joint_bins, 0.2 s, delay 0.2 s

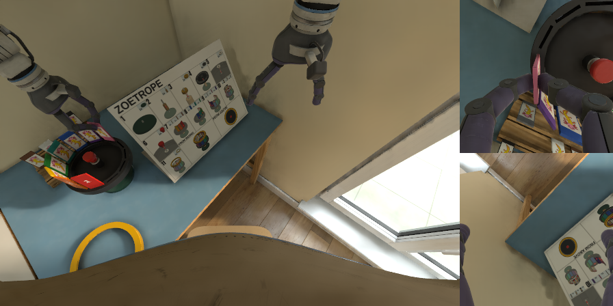R joints 124 9 -102 88 -84 33 78, 392 -118 1043, 0 0 -100, 0 100 0, 126, tips 0 -74 146, 0 74 147. L joints 119 51 -128 89 -67 24 118, 423 390 921, 2 -18 -98, -99 15 -5, 0, tips 0 7 145, 0 -8 146. Torso joints 475. Base. Camera 91 2 1327, 50 0 -86, 0 -100 0

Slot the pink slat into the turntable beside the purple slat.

128 128 128 128 128 128 128 255 128 128 128 128 128 128 123 129 131 127 128 125 127 0 128 128 128 128 128 128 128 128 128 128
